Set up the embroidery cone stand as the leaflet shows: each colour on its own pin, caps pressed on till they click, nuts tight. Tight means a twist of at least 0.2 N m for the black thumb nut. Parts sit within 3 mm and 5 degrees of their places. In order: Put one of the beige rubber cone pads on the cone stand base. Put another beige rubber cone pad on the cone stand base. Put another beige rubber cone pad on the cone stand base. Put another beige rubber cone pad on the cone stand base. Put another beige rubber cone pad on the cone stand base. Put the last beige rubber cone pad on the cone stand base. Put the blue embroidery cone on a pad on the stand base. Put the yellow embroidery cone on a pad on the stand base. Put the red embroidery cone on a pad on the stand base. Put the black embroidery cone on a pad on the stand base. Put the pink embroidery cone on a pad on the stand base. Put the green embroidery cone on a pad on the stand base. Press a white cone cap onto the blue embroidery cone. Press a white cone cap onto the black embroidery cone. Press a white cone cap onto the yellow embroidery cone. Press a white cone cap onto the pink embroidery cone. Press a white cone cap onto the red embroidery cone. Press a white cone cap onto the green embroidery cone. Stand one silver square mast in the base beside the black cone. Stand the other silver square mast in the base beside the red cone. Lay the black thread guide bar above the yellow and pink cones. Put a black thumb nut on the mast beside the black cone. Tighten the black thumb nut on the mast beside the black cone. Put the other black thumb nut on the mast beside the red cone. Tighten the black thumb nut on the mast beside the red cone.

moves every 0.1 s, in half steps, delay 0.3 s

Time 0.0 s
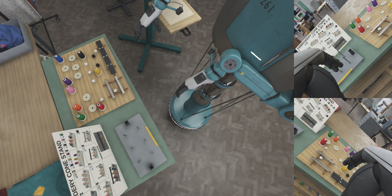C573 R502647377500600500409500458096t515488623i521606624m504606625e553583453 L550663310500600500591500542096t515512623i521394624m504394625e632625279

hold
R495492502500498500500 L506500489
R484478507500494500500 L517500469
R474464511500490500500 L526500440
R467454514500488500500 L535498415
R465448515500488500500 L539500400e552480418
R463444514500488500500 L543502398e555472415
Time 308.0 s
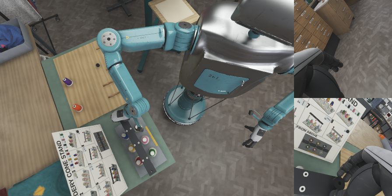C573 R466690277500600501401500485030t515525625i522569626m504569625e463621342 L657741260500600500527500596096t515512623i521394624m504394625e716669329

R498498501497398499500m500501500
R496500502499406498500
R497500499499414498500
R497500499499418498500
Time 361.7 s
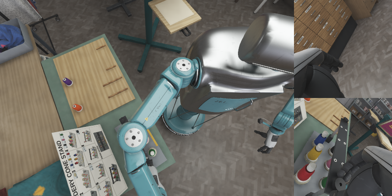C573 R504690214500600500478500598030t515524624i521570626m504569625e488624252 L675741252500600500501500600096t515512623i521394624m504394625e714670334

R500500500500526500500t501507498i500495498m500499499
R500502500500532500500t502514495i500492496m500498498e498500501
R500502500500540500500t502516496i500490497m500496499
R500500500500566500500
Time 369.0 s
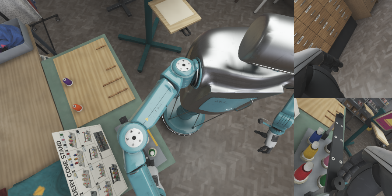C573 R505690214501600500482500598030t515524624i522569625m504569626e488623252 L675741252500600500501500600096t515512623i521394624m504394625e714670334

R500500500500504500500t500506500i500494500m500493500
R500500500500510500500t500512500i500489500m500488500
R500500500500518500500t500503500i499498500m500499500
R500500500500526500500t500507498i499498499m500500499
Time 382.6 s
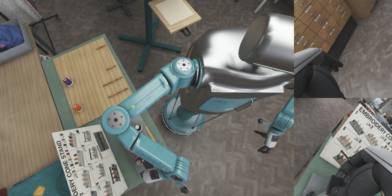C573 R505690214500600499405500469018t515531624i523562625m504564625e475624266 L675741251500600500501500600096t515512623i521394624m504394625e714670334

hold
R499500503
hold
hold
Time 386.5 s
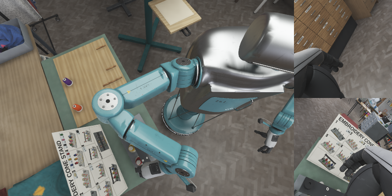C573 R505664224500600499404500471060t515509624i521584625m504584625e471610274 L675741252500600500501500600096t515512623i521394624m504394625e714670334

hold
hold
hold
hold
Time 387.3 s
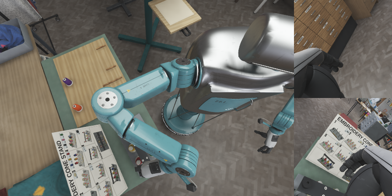C573 R505663224500600499404500471060t515509624i521584625m504584625e471609275 L675741252500600500501500600096t515512623i521394624m504394625e714670334

done
